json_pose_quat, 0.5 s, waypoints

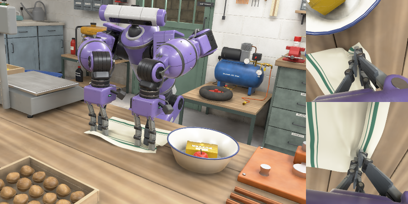R 682 243 819, 0 1 -100, 100 9 0, 0. L 666 433 819, 1 0 -100, 100 9 1, 0. Camera 1435 913 1264, -81 -49 -31, -53 84 7
{"right": {"position": [0.682, 0.243, 0.819], "rotation": [0.002, -0.675, -0.738, -0.005], "gripper": 0.000}, "left": {"position": [0.666, 0.433, 0.819], "rotation": [0.003, 0.676, 0.737, 0.002], "gripper": 0.000}}

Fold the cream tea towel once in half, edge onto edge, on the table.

{"right": {"position": [0.683, 0.244, 0.817], "rotation": [0.002, -0.675, -0.738, -0.004], "gripper": 0.001}, "left": {"position": [0.663, 0.433, 0.825], "gripper": 0.026}}
